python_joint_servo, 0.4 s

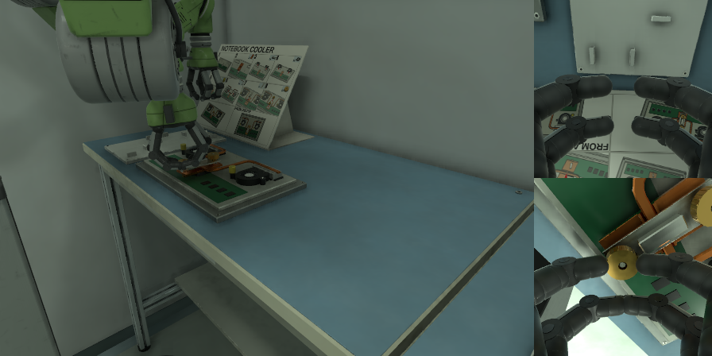R joints -61 -42 54 88 130 127 -134, 225 17 37, 6 -7 -100, 85 -52 8, 19, tips 18 -18 131, 18 17 130, -18 5 129, -18 -5 129. L joints 17 -2 32 86 114 155 8, 463 317 106, 0 0 -100, -2 100 0, 15, tips 18 15 130, 18 -16 131, -18 -15 130, -18 15 130. Torso joints 838. Base. Camera -62 -585 283, 59 70 -39, 76 -65 -1
right.servo_j([-1.058, -0.729, 0.936, 1.533, 2.274, 2.211, -2.331])
right.gripper.move(0.019)
right.move_thumb(0.018, -0.018, 0.131)
right.move_index(0.018, 0.017, 0.130)
right.move_middle(-0.018, 0.005, 0.129)
right.move_ring(-0.018, -0.005, 0.129)
left.servo_j([0.302, -0.039, 0.560, 1.498, 1.985, 2.708, 0.134])
left.gripper.move(0.015)
left.move_thumb(0.018, 0.015, 0.130)
left.move_index(0.018, -0.016, 0.131)
left.move_middle(-0.018, -0.015, 0.130)
left.move_ring(-0.018, 0.015, 0.130)
torso.move(0.838)
base.move(0.000, 0.000, 0.000)

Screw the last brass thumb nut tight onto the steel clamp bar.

right.servo_j([-1.057, -0.724, 0.931, 1.532, 2.304, 2.198, -1.989])
right.gripper.move(0.004)
right.move_thumb(0.018, 0.000, 0.121)
right.move_index(0.018, -0.007, 0.115)
right.move_middle(-0.018, -0.015, 0.114)
right.move_ring(-0.018, 0.015, 0.114)
left.servo_j([0.301, -0.024, 0.531, 1.514, 1.978, 2.716, 0.126])
